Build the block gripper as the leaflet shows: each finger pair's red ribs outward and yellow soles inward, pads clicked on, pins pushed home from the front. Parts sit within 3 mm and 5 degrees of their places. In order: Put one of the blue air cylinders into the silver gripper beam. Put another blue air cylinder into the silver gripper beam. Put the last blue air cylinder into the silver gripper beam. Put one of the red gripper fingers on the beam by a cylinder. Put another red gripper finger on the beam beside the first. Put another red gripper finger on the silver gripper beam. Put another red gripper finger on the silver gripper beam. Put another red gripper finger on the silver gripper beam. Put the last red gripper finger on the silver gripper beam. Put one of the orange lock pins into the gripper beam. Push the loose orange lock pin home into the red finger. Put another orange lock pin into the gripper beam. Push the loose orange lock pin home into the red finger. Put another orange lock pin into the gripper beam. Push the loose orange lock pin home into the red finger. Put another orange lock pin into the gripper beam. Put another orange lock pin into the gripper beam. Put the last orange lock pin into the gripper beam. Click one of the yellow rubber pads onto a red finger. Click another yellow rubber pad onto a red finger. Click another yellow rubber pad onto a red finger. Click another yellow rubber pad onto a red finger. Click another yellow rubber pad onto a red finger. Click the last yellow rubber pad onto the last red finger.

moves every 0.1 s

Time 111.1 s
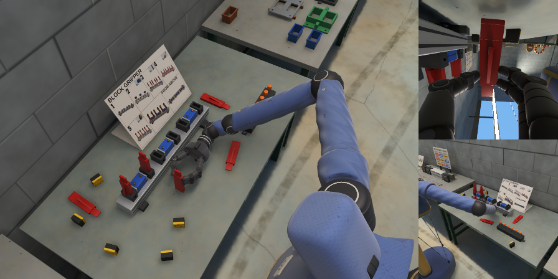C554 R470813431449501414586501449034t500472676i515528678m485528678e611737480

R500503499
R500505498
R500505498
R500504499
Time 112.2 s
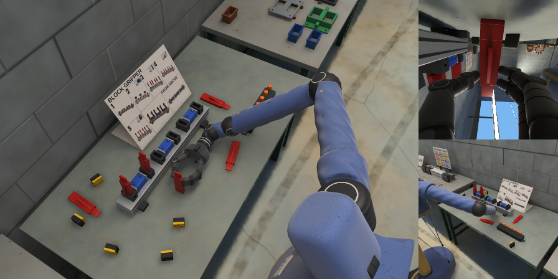C554 R470817431449501414586501449034t500472676i515529678m485529678e609739480

R500497498503500498500t500498500i500501500m500501500
R500496498507500496500t500498500i500503500m500503500
R499495498513500493500t500497500i500504500m500504500e506478503
R499494497518500490500t500492500i500508500m500508500e507476503
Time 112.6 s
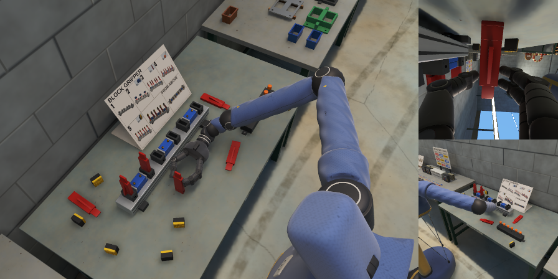C554 R470816430449516416586501448042t500468676i515532678m485532678e611733480

R500493497521500488500t500491500i500508500m500508500e506475503
R500493497523499486500e500474503
R500493497524499486500i500502500m500502500
R499493496524498486500
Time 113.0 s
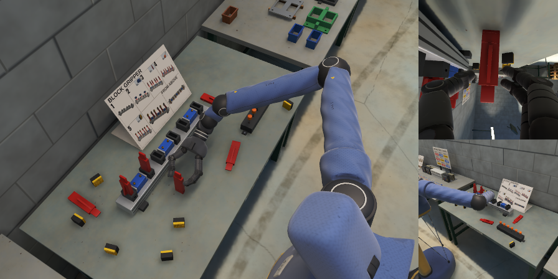C554 R470815430455552427586501448056t500460676i515539678m485539678e612723481

R498494496523496487500
R497494496523492488500
R496494496524486488500
R495494495525481489500e435471504
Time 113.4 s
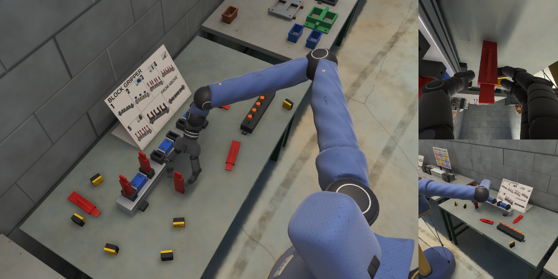C554 R469814429476580445593502462056t500460676i515539678m485539678e599714484

R495494495526478491500e432469501
R497493494527477493500
R498494494527477495500
R498495494526477497500e442472491
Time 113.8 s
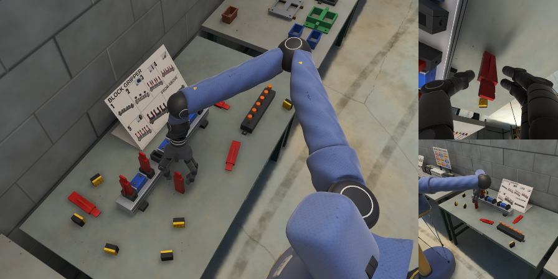C554 R469813429497597476600502496056t500460676i515539678m485539678e573702483

R499496494523478499500e450471489
R499497494520480500500e460476490
R500498495514485500500e472484492
R500498496507490500500e485487495
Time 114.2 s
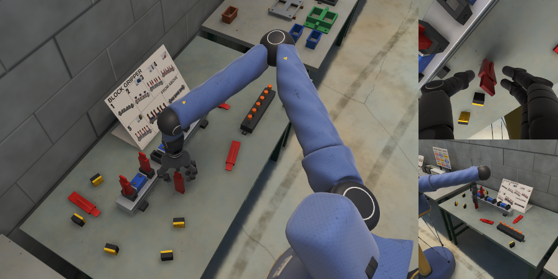C554 R469812428500600500598500522056t500460676i515539678m485539678e557692480

Re493492497
hold
R500499498500500500500
hold
R500499498
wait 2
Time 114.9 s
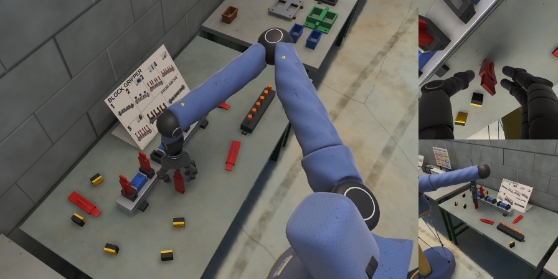C554 R468812427500600501597500525056t500460676i515539678m485539678e555689479

R500498498500488500500t500503500i500496500m500497500
R500498498500476501500t500505500i500495500m500495500
R500498498500466501500i500495500m500495500
R500498498500459501500t500505500i500494500m500495500e501496499
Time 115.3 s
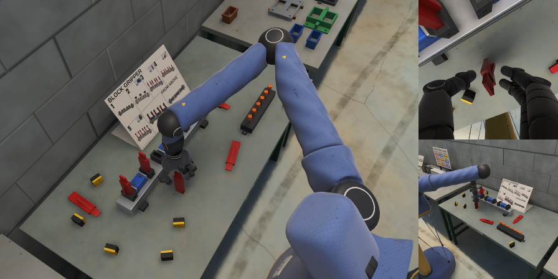C554 R468812427499600501584501555049t500464676i515535678m485535678e555689479

R500498498500461500500t500505500i500494500m500495500
R500498498500469500500t500505500i500495500m500495500
R500499498500482500500t500505500i500494500m500495500
Rt500505500i500495500m500495500
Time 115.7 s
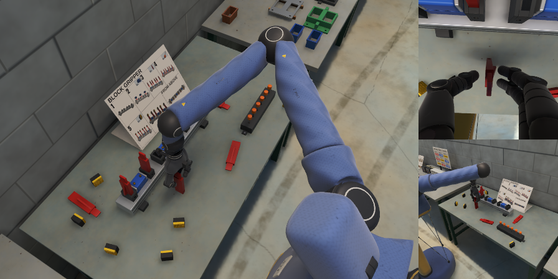C554 R468812427499600500551500586037t500469676i515528678m485529678e555687478

R501498499t500505500i500495500m500495500
Rt500505500i500494500m500495500
Rt500505500i500495500m500495500
Rt500505500i500494500m500495500
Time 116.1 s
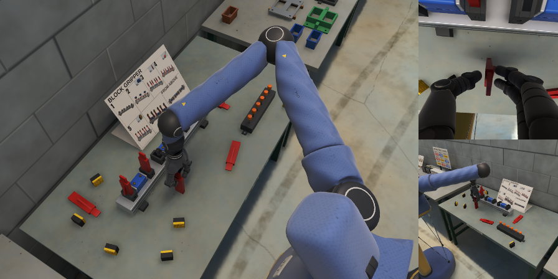C554 R468812427499600500550500586025t500476676i515522678m485523678e555687478

Rt500504500i500494500m500495500
Rt500504500i500494500m500495500
Rt500504500i500494500m500495500
Rt500504500i500498500m500495500
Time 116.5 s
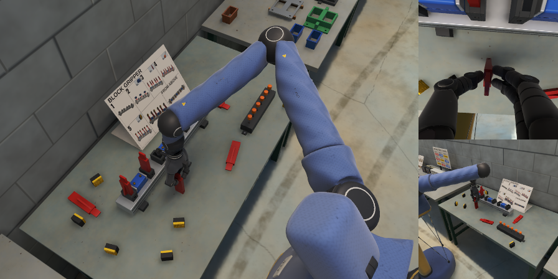C554 R468812427499600500550500586014t500480677i515516679m485518678e555687478

Rt500499500i500499499m500495500
Rt500503499i500496498m500498499
Rt500514494i500487495m500490496
Rt500525488i500481492m500484492
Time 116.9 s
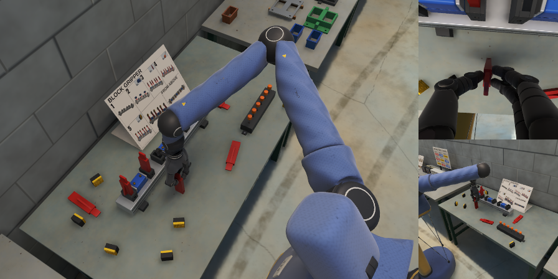C554 R468812427499600500550500586012t500481677i515515678m485515678e555687478

Rt500529485i500477490m500479490
R500491498t500528486
R500481499500501500500t500527487
R498467501500508500500e509486500
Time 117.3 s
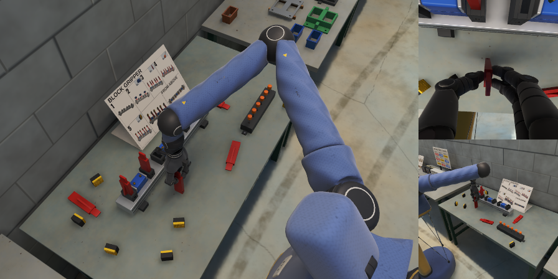C554 R468808427499600500551500586010t500483676i515515678m485515678e556686478

R496455504500519500500e510479498
R493449508500531500500e509479497
R490448512500540500500e508481497
R487454513500545500500e503485497
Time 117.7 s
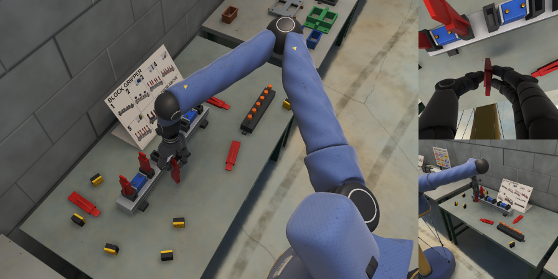C554 R465788431498600501583502556010t500483676i515515678m485515678e560676477

R487463513500546499500e500487497
R488477512500544499500e496476492
R489489512501544500500e494470489
R489494512501544500500e494474490
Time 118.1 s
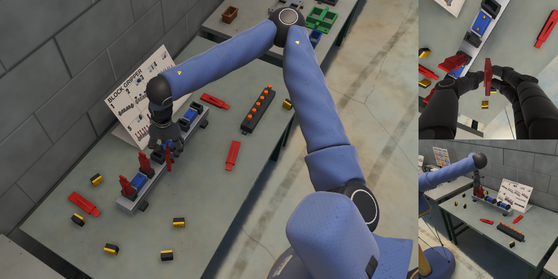C554 R460778437499600501600501490010t500483676i515515678m485515678e559666474

R489496513501545500500e493485493
R489497514501546500500e493499498
R489499513500545500500e494507501
R489499513500545500500e494509502
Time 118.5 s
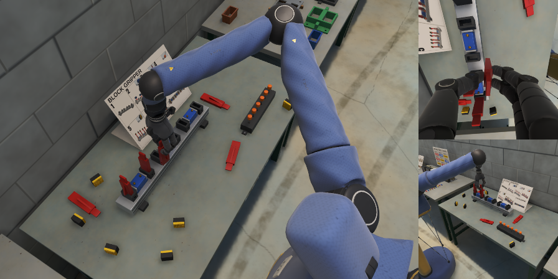C554 R455778444500600501570501429010t500483676i515515678m485515678e555663472

R489497513501546501500e493508501
R489497512501546501500e491499497
R489498511501545500500e490494495
R489497511501545500500e489501497
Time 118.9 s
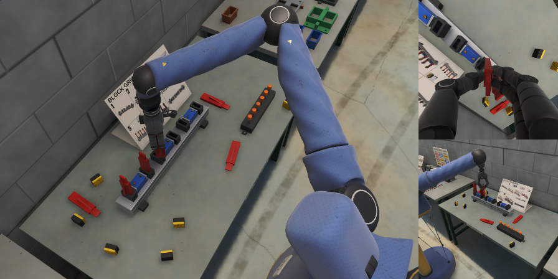C554 R450778450500600501507501400010t500483676i515515678m485515678e552662471

R489499512500544500500e492509501
R491502511500537501500e493512502
R494505507501526501500e495511502
R497503502501514501500e495508501
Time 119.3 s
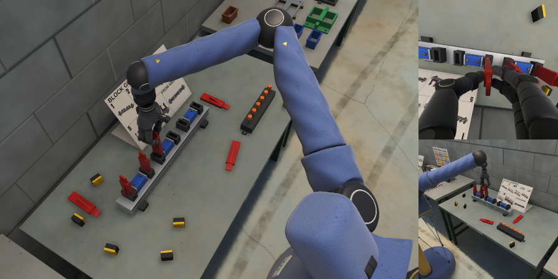C554 R446779455501600501453501412010t500483676i515515678m485515678e549666471

hold
R500498498500501500500
hold
R501498499
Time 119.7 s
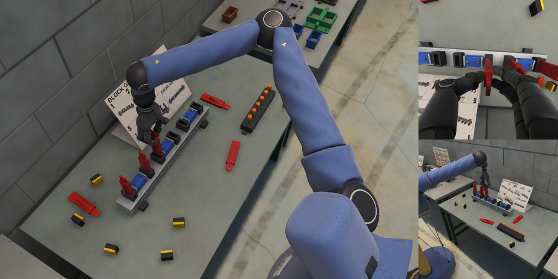C554 R445780456501600501449501414010t500483676i515515678m485515678e549667471

hold
hold
hold
R500499498499500500500
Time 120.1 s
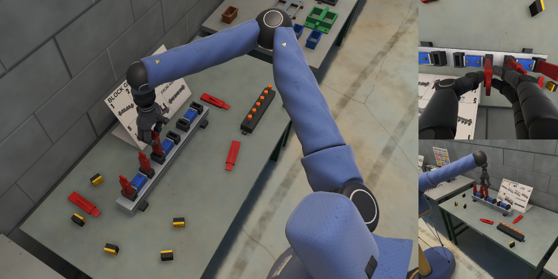C554 R445780456501600501449501414010t500483676i515515678m485515678e549667471

R500501499
R499502500498500500500
R499502499498499500500
R500502499498499500500
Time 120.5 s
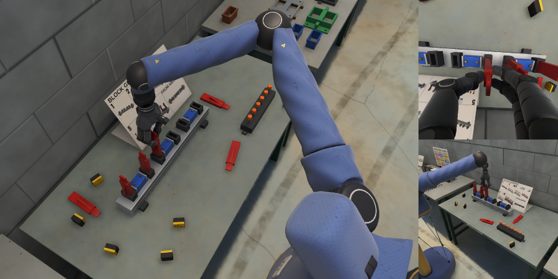C554 R445782456501600498450498413010t500483676i515515678m485515678e549668472

R500503498
R500504498
R501504498
R501502499
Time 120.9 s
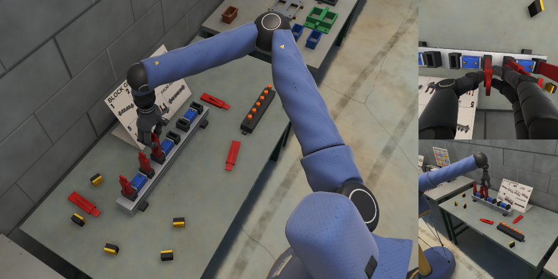C554 R445785456501600497450498413010t500483676i515515678m485515678e548670472

hold
hold
hold
R500501498
R500507498
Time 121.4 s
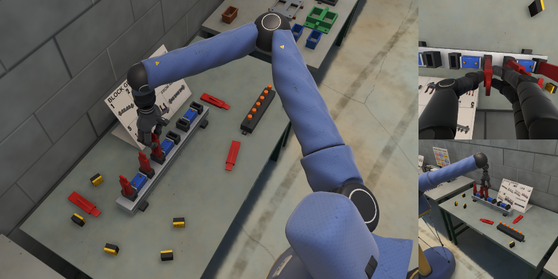C554 R445785456501600497450498413010t500483676i515515678m485515678e548670473

R500513499
R500516499e495509501
R501514499e496508501
R501509498e499507502
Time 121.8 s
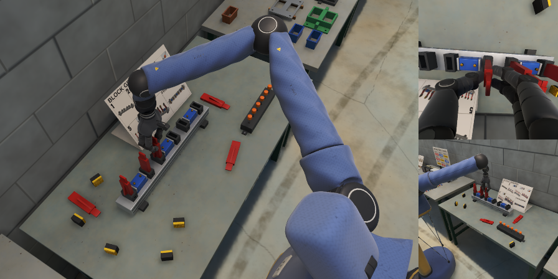C554 R445793456501600497450498413010t500483676i515515678m485515678e547673473

R501503498e499505501
Re500504501
hold
hold
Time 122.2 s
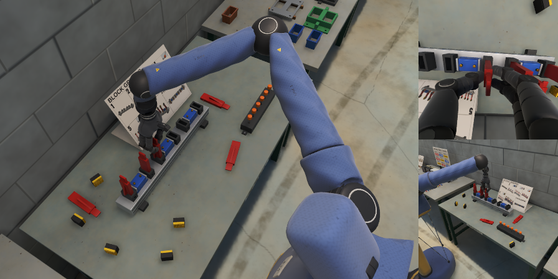C554 R445793456500600497450498413009t500483676i515515678m485515677e547674473

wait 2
R500500499t500513495i500488496m500489496
R500499499t500501500i500499500m500499500
Rt500499500i500501500m500501500
R501499498t500498500i500503500m500503500
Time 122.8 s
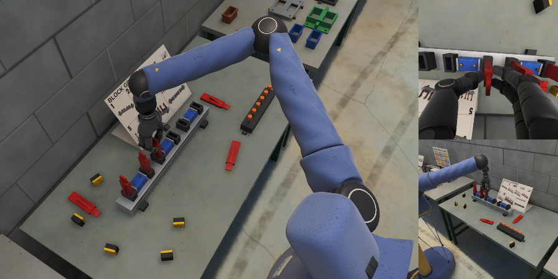C554 R445793456501600497450498413013t500481676i515516679m485516678e547674473

Rt500497499i500503499m500503499
Rt500493500i500509500m500508500
Rt500493500i500508500
Rt500496501i500506500
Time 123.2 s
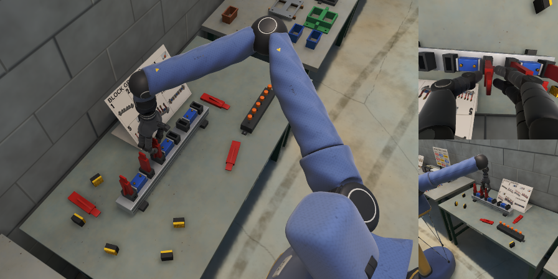C554 R445793456501600497450498413026t500475676i515523678m485523678e547674473

hold
Rm500501500
R500497499t500496500i500504500m500505500
R500491499t500487500i500512500m500513500
R500482498t500481500i500518500m500518500
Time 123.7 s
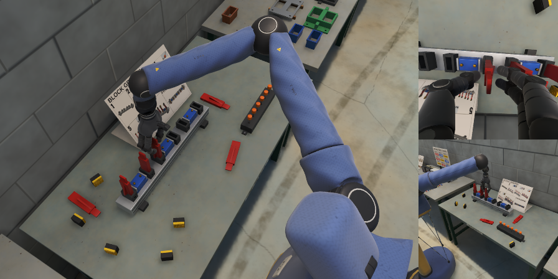C554 R445792456501600497450498413038t500469677i515529678m485529678e547673473

R501470498t500485500
R502461499e505482496
R506463505e508483497
R511473512e511481497
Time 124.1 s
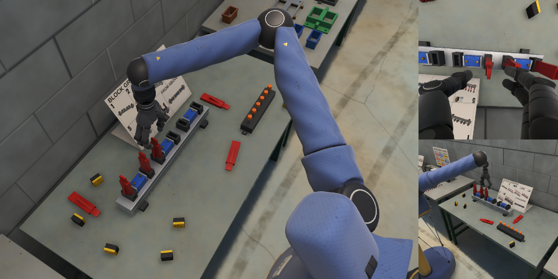C554 R446777457500600497450498413066t500455677i515543678m485543678e551666472

R520486526m500501500e518483499
R528493538e526493504
R533498543501500500500e531504508
R533499545e531507509
